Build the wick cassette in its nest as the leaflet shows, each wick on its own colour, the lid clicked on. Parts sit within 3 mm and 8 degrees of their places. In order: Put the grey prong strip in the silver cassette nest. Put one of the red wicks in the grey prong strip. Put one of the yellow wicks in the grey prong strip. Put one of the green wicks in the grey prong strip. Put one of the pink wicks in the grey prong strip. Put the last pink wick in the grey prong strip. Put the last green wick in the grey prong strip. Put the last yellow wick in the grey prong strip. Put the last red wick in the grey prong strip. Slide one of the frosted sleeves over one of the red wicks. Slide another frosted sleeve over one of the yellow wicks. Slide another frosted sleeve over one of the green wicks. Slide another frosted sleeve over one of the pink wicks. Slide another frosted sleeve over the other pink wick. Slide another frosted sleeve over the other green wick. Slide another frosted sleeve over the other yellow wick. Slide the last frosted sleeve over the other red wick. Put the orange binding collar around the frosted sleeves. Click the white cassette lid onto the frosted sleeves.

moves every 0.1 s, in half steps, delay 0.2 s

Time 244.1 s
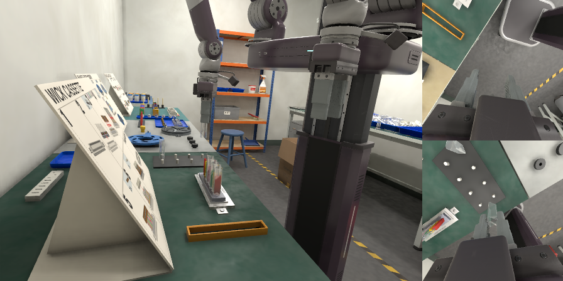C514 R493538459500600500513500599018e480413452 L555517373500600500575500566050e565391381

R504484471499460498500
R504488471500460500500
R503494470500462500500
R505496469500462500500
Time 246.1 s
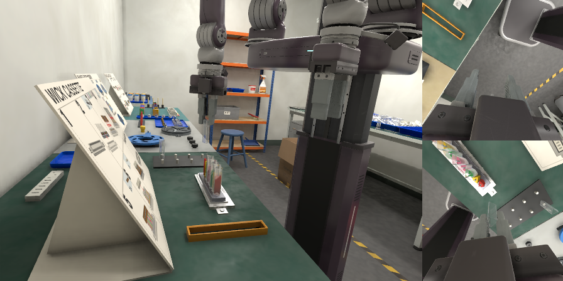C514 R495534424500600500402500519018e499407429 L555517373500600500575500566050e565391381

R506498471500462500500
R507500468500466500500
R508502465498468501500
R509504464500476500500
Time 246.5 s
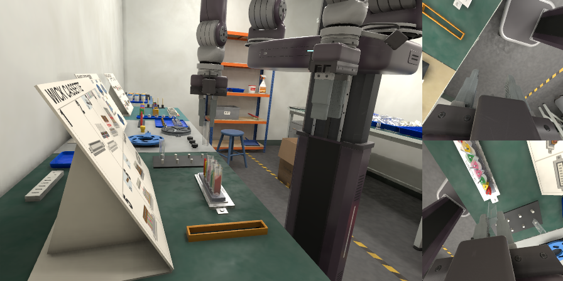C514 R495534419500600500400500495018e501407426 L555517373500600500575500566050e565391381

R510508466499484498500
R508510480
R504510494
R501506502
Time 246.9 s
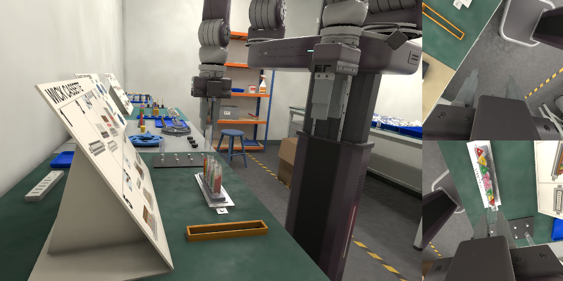C514 R497535410500600500403500476018e504410421 L555517373500600500575500566050e565391381

hold
hold
hold
R501502502
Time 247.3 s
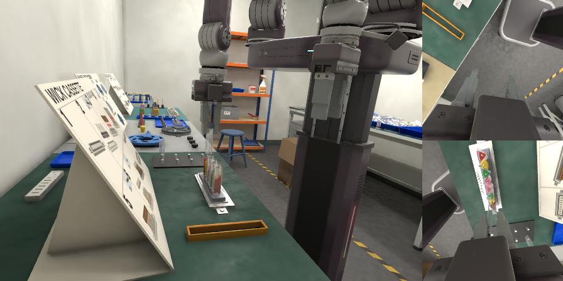C514 R497536410500600500403500476018e504411421 L555517373500600500575500566050e565391381

R501506502
R501508502
R501508502
R502508499
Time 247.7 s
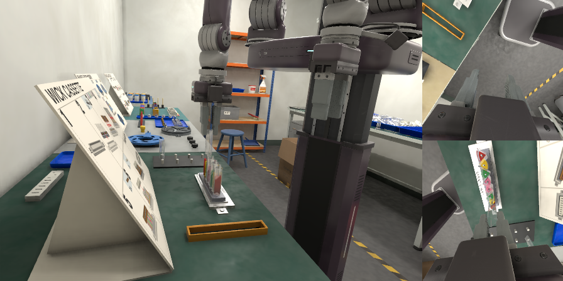C514 R497538410500600500403500476018e504412421 L555517373500600500575500566050e565391381

R502510499
R500508500
R498506501
R498504501
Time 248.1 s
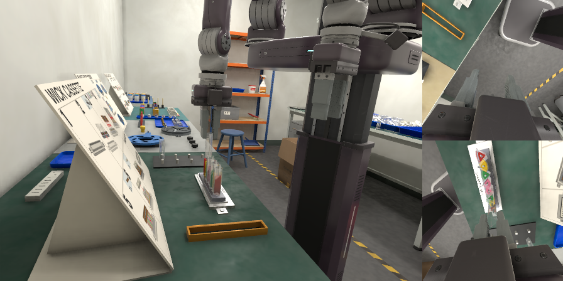C514 R497540409500600500403500476018e503414420 L555517373500600500575500566050e565391381

R500504500
hold
R501500502
hold
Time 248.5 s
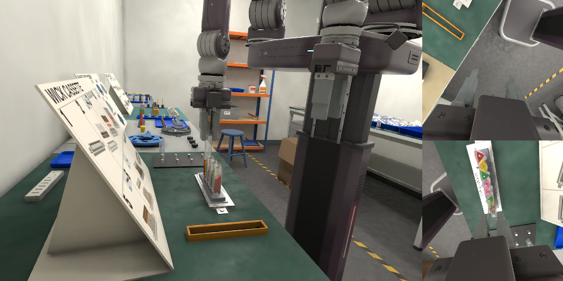C514 R497541409500600500403500476018e503415420 L555517373500600500575500566050e565391381

hold
R501500502
R501502502
R501504502
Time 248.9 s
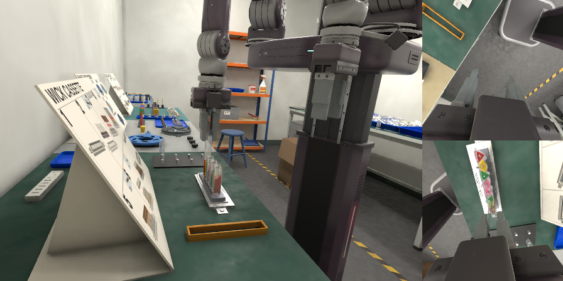C514 R497541409500600500403500476018e503415420 L555517373500600500575500566050e565391381

R501504502
hold
hold
hold
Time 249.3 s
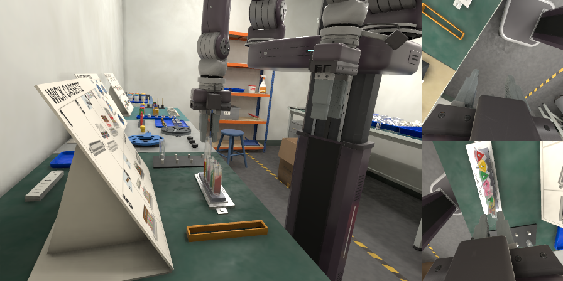C514 R497542409500600500403500476018e503416420 L555517373500600500575500566050e565391381

hold
R502498504
hold
R502500504
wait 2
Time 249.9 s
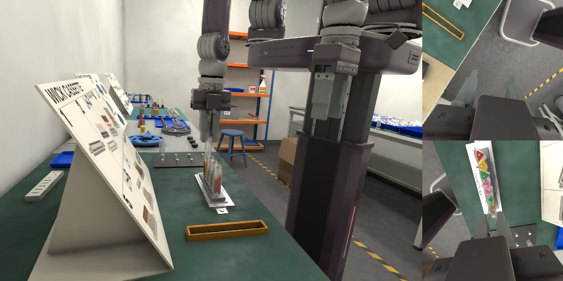C514 R497542409500600500403500476018e503416420 L555517373500600500575500566050e565391381

hold
R503498501
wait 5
R502500504
hold
R501502502
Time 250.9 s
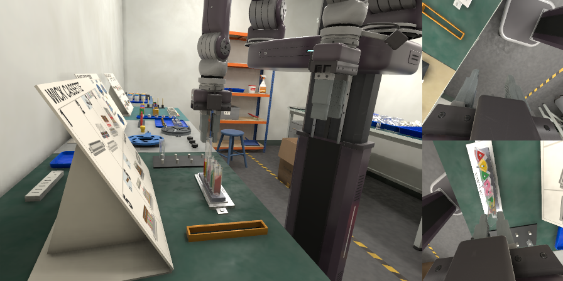C514 R497542410500600500403500476018e503416420 L555517373500600500575500566050e565391381

hold
hold
hold
R502506499
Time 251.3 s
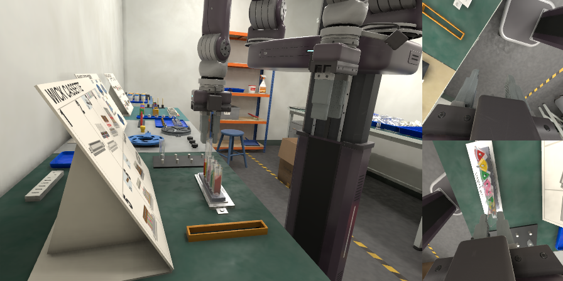C514 R497543410500600500403500476018e503417420 L555517373500600500575500566050e565391381

R502512499
R501514502
R501514502
R499514503
R499516503
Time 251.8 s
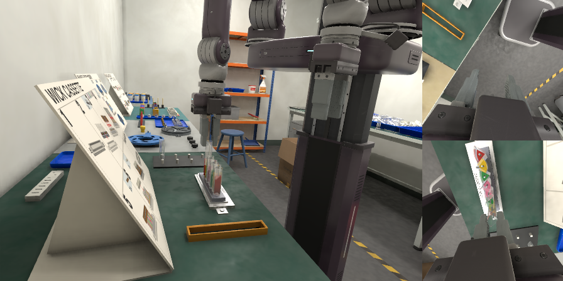C514 R497545409500600500403500476018e503420419 L555517373500600500575500566050e565391381

R501516502
R501516502
R500514500
R501514502
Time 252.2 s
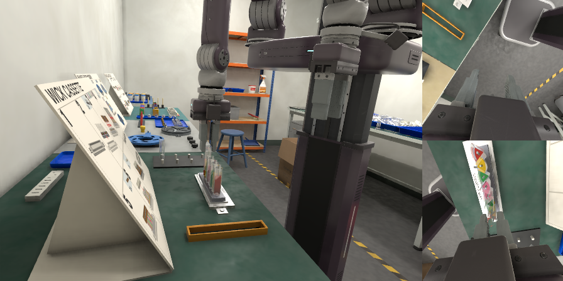C514 R497549409500600500403500476018e502423419 L555517373500600500575500566050e565391381

R501510502
R501508502
R501506502e489506477
R501506502
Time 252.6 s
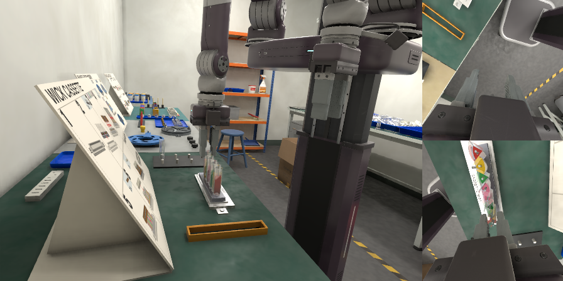C514 R497552409500600500403500476018e502426419 L555517373500600500575500566050e565391381

R501508502e483506470
R501508502
Re487504477
Re487500477
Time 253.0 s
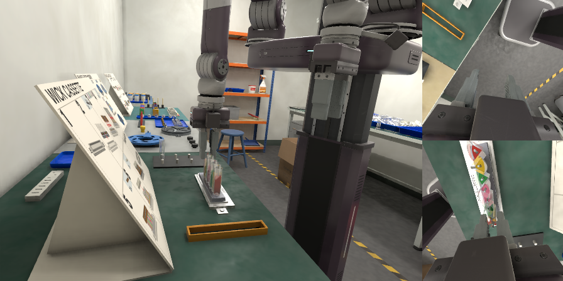C514 R497553409500600500403500476018e502427419 L555517373500600500575500566050e565391381

Re487500477
Re487500477
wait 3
R500502504501500502507
hold
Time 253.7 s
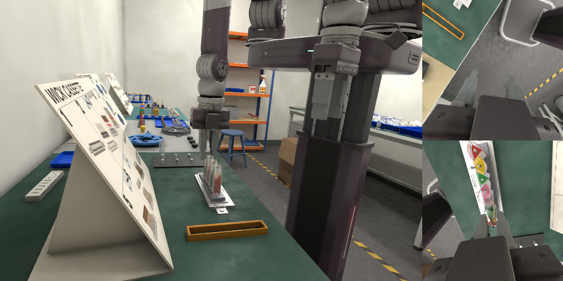C514 R497554409500600500403500476018e502428419 L555517373500600500575500566050e565391381

hold
hold
hold
hold
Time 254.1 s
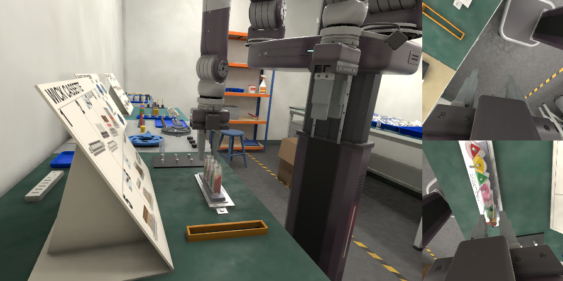C514 R497554410500600500403500476025e502428418 L555517373500600500575500566050e565391381

R503492501
R503484501
R501474502
R498468505500498500503
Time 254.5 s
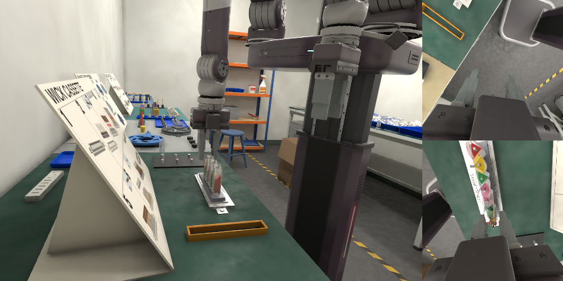C514 R497553410500600500403500476025e502426417 L555517373500600500575500566050e565391381

R485466529500494500500
R470468557500492500500
R452482570500488500500
R440496574500484500500
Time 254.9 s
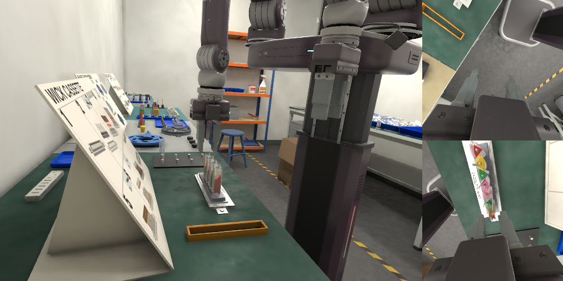C514 R496548412499600500404499474028e500421419 L555517373500600500575500566050e565391381

R434502574500482500500
R431502573500482500500
R431500573500482500500
R428500573500484500500
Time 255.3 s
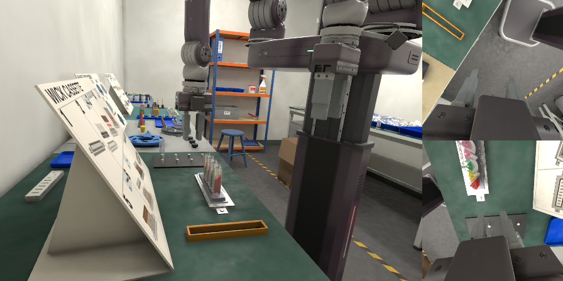C514 R482545428500600499407499462028e485419435 L554517373500600500575500566050e565391381

R429502568500484500500
R428502566500482500500
R434504561500484500500
R446506553500488500500
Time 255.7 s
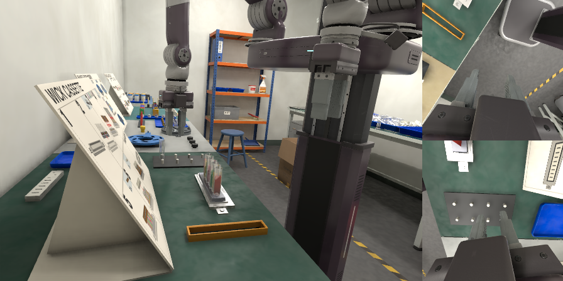C514 R467546443500600499413500451028e472420448 L555517373500600500575500566050e565391381

R466512534500492500500
R483516519
R493516508
R496510502e557526521 Le500500500
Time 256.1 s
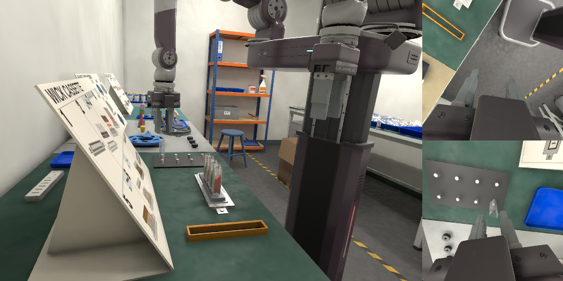C514 R459548452500600500417500444028e467422455 L554517373500600500575500566050e565391381

R497504499
Re561518519
Re561516519
Re562514519
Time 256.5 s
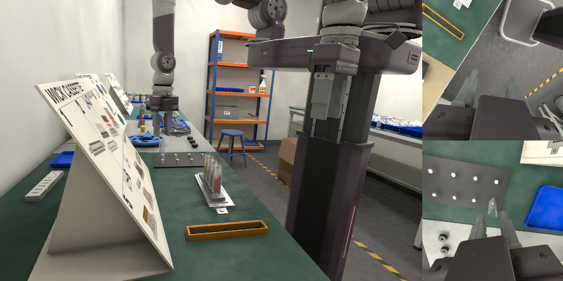C514 R458551453500600500417500444028e466425456 L555517373500600500575500566050e565391381

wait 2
R504506498
R505514496
R503520496
R502520499
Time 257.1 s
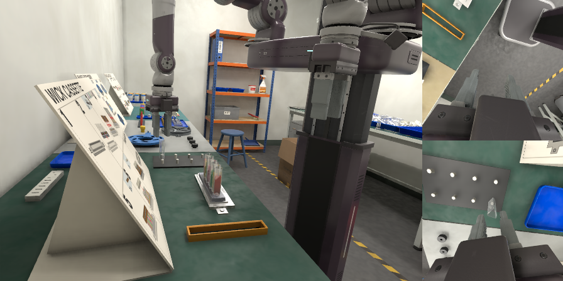C514 R458552453500600500417500444028e466426456 L555517373500600500575500566050e565391381

R504518503
R501512502
R503506501
hold
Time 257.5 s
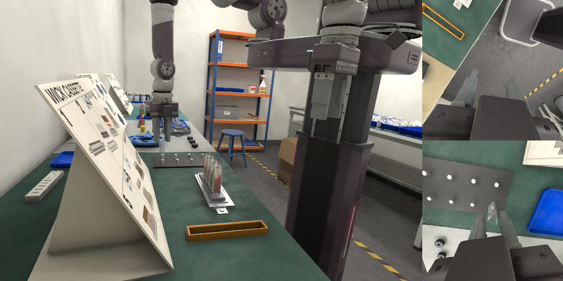C514 R458557453500600499417500444028e465430455 L554517373500600500575500566050e565391381

hold
hold
R503498501500500500497
hold
R503498501500500500497
